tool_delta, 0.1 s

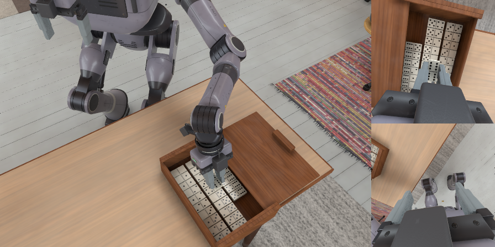R -292 473 630, 0 100 0, -98 0 22, 94. L 76 746 374, 15 96 -24, -84 0 -54, 23. Camera 1407, 0 80 60, 100 0 0

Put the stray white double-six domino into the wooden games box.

R500500500 L492502525500500500478
